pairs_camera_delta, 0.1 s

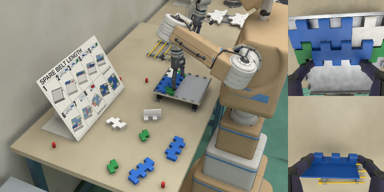R 282 -328 1819, -11 75 66, -47 54 -70, 92, tips 0 -55 146, 0 54 147. L 166 -66 1550, 10 82 56, 42 -55 73, 90, tips 0 56 146, 0 -51 146. Base. Camera 1830, 0 -79 -61

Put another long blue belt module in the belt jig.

R: position x=+0 y=+0 z=+0 grip=-15 thumb thumb_x=+0 thumb_y=+27 thumb_z=-1 index index_x=+0 index_y=-38 index_z=-4 | L: position x=+0 y=+4 z=+3 rotation rx=+0.0 ry=+0.0 rz=+0.0 grip=-15 thumb thumb_x=+0 thumb_y=-16 thumb_z=+1 index index_x=+0 index_y=+19 index_z=-1 | base forward=+0 left=+0 turn_left=+0.0
